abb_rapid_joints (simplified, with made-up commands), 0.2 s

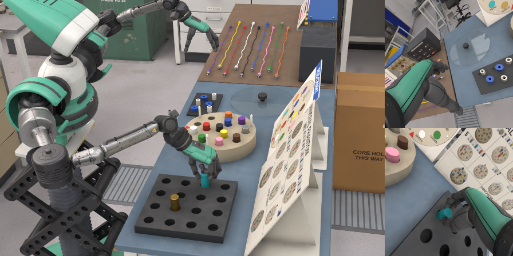R joints 91 62 -80 107 67 -64 37, 564 -222 57, 0 0 -100, 98 20 0, 20, tips 15 29 124, 24 64 125, 6 63 125, -10 40 66, -22 39 60. L joints 100 100 -68 116 85 -78 25, 429 444 182, 0 0 -100, -99 -13 0, 96, tips 15 12 123, 21 -106 124, 4 -106 125, -13 -107 122, -28 -104 102. Torso joints 231. Base. Camera 849 -1540 1039, -20 83 -52, 98 20 -5
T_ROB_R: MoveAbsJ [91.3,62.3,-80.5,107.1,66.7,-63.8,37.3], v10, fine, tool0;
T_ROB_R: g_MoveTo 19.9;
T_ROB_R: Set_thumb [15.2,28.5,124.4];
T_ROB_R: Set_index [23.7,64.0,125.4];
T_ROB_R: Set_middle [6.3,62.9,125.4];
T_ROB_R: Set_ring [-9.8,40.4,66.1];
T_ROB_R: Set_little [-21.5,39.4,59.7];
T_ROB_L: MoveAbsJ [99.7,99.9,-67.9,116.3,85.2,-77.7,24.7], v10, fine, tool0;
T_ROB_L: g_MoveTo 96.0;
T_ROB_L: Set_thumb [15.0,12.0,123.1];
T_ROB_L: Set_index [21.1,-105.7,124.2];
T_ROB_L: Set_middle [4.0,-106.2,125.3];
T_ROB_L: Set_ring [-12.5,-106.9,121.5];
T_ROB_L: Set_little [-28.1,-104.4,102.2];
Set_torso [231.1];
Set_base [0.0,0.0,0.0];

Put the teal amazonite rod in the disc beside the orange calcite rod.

T_ROB_R: MoveAbsJ [92.5,62.2,-80.3,107.1,67.7,-64.7,37.0], v40, fine, tool0;
T_ROB_R: g_MoveTo 2.1;
T_ROB_R: Set_thumb [16.7,47.3,118.4];
T_ROB_R: Set_index [22.2,55.3,122.4];
T_ROB_R: Set_middle [5.8,54.5,121.7];
T_ROB_R: Set_ring [-9.9,40.4,63.6];
T_ROB_R: Set_little [-20.5,39.4,57.8];
T_ROB_L: MoveAbsJ [99.8,99.9,-67.9,116.3,85.3,-77.8,24.6], v10, fine, tool0;
Set_base [0.0,0.1,0.0];
